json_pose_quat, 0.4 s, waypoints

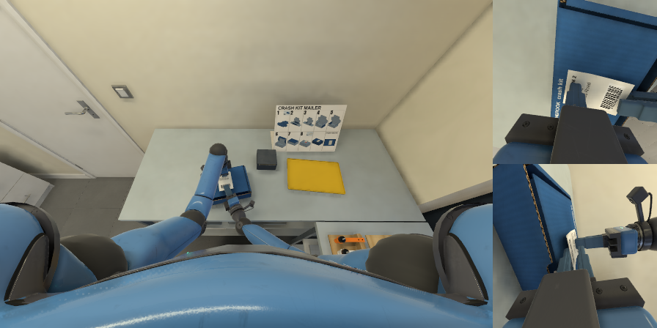R 449 104 98, 89 42 -18, 18 4 98, 14. L 537 124 92, 2 0 -100, -98 -22 -2, 0. Base. Head 0 58. Camera 98 0 904, 53 0 -85, 0 -100 0
{"right": {"position": [0.449, 0.104, 0.098], "rotation": [0.334, 0.425, 0.640, 0.546], "gripper": 0.014}, "left": {"position": [0.537, 0.124, 0.092], "rotation": [0.008, -0.780, 0.626, -0.008], "gripper": 0.000}, "base": [0.000, 0.000, 0.000], "head": [0.000, 1.013]}

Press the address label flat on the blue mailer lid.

{"right": {"position": [0.449, 0.104, 0.097], "rotation": [0.334, 0.425, 0.641, 0.545], "gripper": 0.008}, "left": {"position": [0.536, 0.125, 0.088], "rotation": [0.007, -0.780, 0.626, -0.007]}}
